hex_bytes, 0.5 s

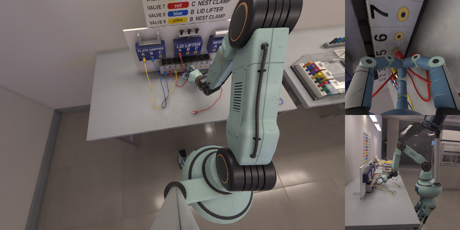R 95 619 559, -41 46 78, -20 80 -57, 0, tips 0 -8 132, 8 3 132, -6 3 133. Base. Head -9 68. Camera 661, 0 93 37, 100 0 0

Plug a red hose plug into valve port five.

8037F9809800800800D308007338338D188284270489384B7FC800800800800
